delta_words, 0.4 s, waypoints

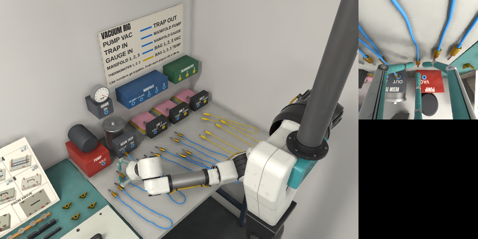R -252 1067 903, -51 70 50, -86 -35 -38, 27, tips 0 -20 200, 17 10 200, -17 10 199. Base. Camera 1101, 0 64 77, 100 0 0

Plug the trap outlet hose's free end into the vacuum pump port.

R left 3 down 7 away 4 ccw 2 open 1t500501500i500500500m501500500 B500500500
